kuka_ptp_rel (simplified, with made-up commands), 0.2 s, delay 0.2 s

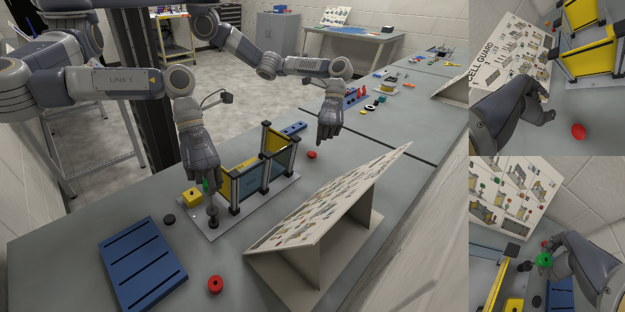R joints 31 84 -96 95 46 -80 85, 550 -114 186, -1 0 -100, 97 -25 -1, 28, tips 15 24 124, 24 67 126, 6 68 125, -10 43 56, -22 41 51. L joints 50 60 -55 55 80 -82 -67, 576 333 134, 0 0 -100, -50 86 0, 17, tips 15 -25 124, 15 -69 125, 6 -44 74, -10 -40 66, -21 -39 60. Torso joints 630. Base. Camera 875 -306 568, -60 50 -63, 64 77 0

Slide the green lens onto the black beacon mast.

R: PTP_REL {A1 0.12, A2 -0.75, A3 -0.50, A4 -0.04, A5 -1.05, A6 0.61, A7 0.50}
R: GRIP(13.2)
L: GRIP(16.1)
